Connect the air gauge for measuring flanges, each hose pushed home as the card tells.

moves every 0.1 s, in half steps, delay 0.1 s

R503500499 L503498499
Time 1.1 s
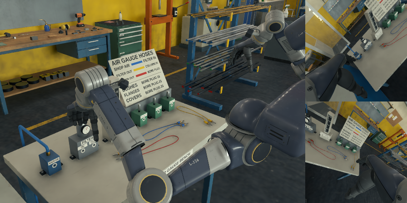C525 R597588532500600500447500585096t515488623i521606624m504606625r487607622l472604602e668587529 L449611435500600500553500415096t515512623i521394624m504394625r487393622l472396602e499608365

B502498501
B508494504
B516489508
R505502507 B525484512
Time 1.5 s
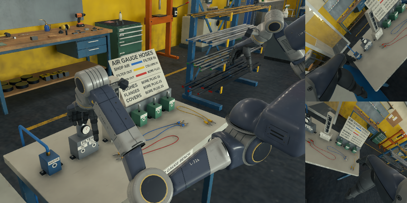C525 R596588534500600500446500584096t515488623i521606624m504606625r487607622l472604602e668587531 L449611435500600500554500416096t515512623i521394624m504394625r487393622l472396602e499608366

B532479515
B539474518
B544470521
B549468523
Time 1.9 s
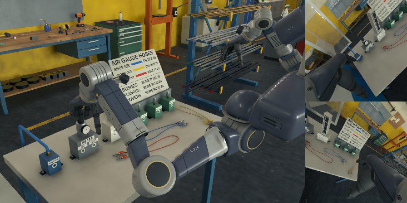C525 R590588555500600500442500581096t515488623i521606624m504606625r487607622l472604602e661587556 L449611447500600500559500419096t515512623i521394624m504394625r487393622l472396602e502608381

B552466525
B555464527
B557463527
B557463527
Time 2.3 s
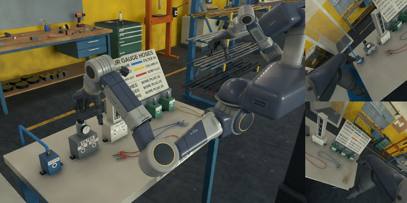C525 R580588577500600500436500577096t515488623i521606624m504606625r487607622l472604602e652587579 L447611460500600500564500423096t515512623i521394624m504394625r487393622l472396602e504608395

B555463526
B553465525
B549467524
B544471522
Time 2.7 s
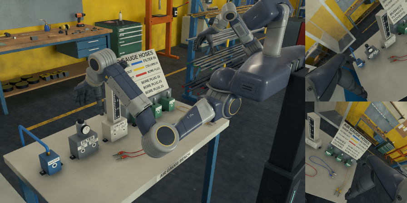C525 R567588603500600500430500572096t515488623i521606624m504606625r487607622l472604602e639587610 L444611476500600500570500428096t515512623i521394624m504394625r487393622l472396602e506608415

B539474519
B533478515
B525483512
B517489508
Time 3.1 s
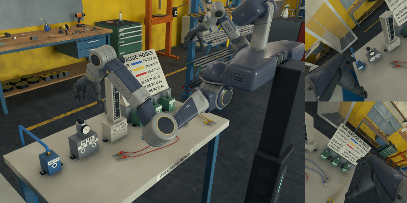C525 R557588619500600500426500568096t515488623i521606624m504606625r487607622l472604602e628587632 L441611485500600500574500432096t515512623i521394624m504394625r487393622l472396602e507608429

B509494504
hold
hold
hold
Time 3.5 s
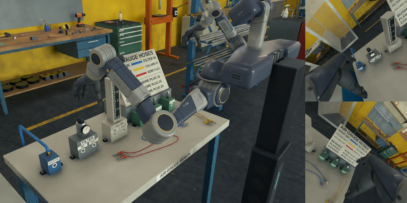C525 R555588622500600500426500567096t515488623i521606624m504606625r487607622l472604602e625587638 L440611487500600500574500433096t515512623i521394624m504394625r487393622l472396602e507608433

hold
hold
hold
hold
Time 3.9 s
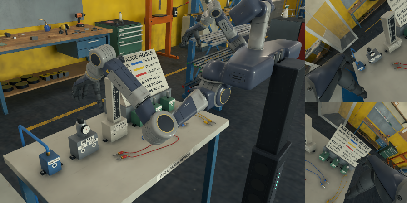C525 R555588622500600500426500567096t515488623i521606624m504606625r487607622l472604602e624587638 L440611487500600500574500433096t515512623i521394624m504394625r487393622l472396602e507608433

hold
hold
L504498499
Lm500501500
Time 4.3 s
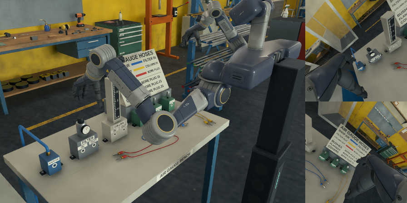C525 R555588621500600500426500567096t515488623i521606624m504606625r487607622l472604602e625587638 L440611487500600500574500433096t515512623i521394624m504394625r487393622l472396602e507608433

Li498500500m500515500r500508501l500501501
Li496500500m500547485r500538496l502520507
L503498500i495500500m501555465r502563471l505552498
Lm502541453r502553451l507562471
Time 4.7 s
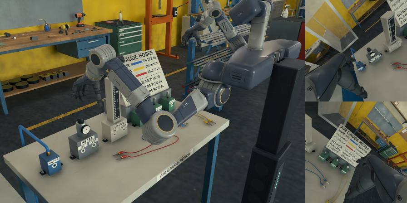C525 R555588622500600500426500567096t515488623i521606624m504606625r487607622l472604602e624587638 L440611487500600500574500433085t515512623i518395624m504428618r487420621l473409608e507608433

Li498500500m502517465r502525452l505540452
Lr501504473l502513464
Ll500500483
hold
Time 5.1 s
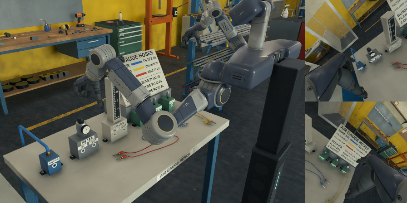C525 R555588622500600500426500567096t515488623i521606624m504606625r487607622l472604602e625587638 L440611487500600500574500433071t515512623i515395624m506456575r490460568l478462564e507608433

L509512506t500492501i500508501m500500499r500500499l500499497
L520536517500502500500t500488501i500511501
L536554532500504500500t500487501i500512501
L551562551501504499500t500489497i500513491
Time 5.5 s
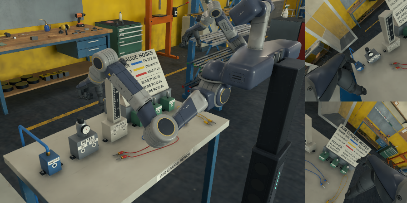C525 R555588622500600500426500567096t515488623i521606624m504606625r487607622l472604602e625587638 L443616489500600500574500432057t515503624i515404625m506457574r490460566l478461560e507611433

L563564565501506499500t500489491i500514486l501500500e517552503
L571564573501506499500t501487483i501512484
L577562579501506499500i501510490
L578558580501506499500t500489491i501510496e507544518
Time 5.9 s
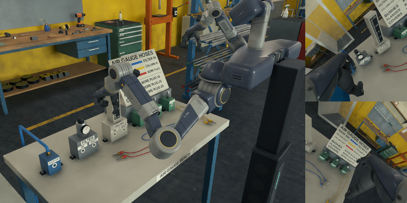C525 R555588622500600500426500567096t515488623i521606624m504606625r487607622l472604602e624587638 L458633506501600501571500429030t517485610i516424609m506457574r490460566l479461560e512626435

L578556580501506499500t500490497i501510499
L580556581501506499500t501490499i501505500e500538525
L578556583503506497500t501491499i500505500
L578554583503506497500t500503499i500502499r500500499l500500499
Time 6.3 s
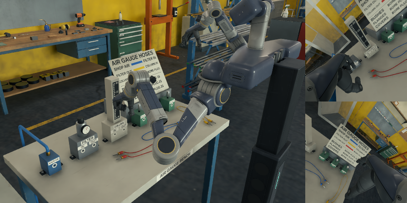C525 R555588622500600500426500567096t515488623i521606624m504606625r487607622l472604602e625587638 L473644522502600502568500426015t517475607i517432608m506457574r490460566l479461560e512633438

L580554581501506499500t500497498i501509497m500500498r500500497l500500498e486530543
L581554583501506499500t500501500i500502500m500499500r500500499l500501500
L581552583501506499500t501498500i500500501m500500501r500500501l500500501
L581550583501506499500t501498501e482528564
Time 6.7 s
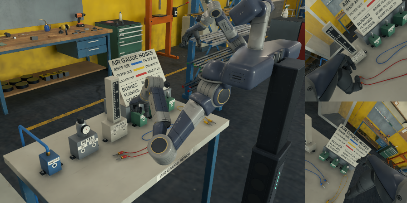C525 R555588622500600500426500567096t515488623i521606624m504606625r487607622l472604602e624587638 L490656540504600502564499424011t517473606i518437607m506456573r490460565l479461559e510640448

L580550581501506499500t500495499i501505498m500500499r500500499l500499499
L580552581501506499500t500498500i500499500m499500500r500500501l501500500
L580552581503506500500m499500500r500500501e494528578
L580552581503506500500m500500501r500500501
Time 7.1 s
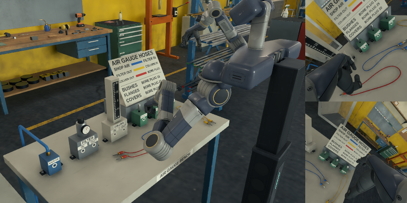C525 R555588622500600500426500567096t515488623i521606624m504606625r487607622l472604602e624587638 L508667559505600503561499421008t518470606i518437607m506456574r490460566l479461559e507647463

L580554581501506499500
L580554581501506499500e509524585
L578554580504506499500
L577554581504506499500e518516582
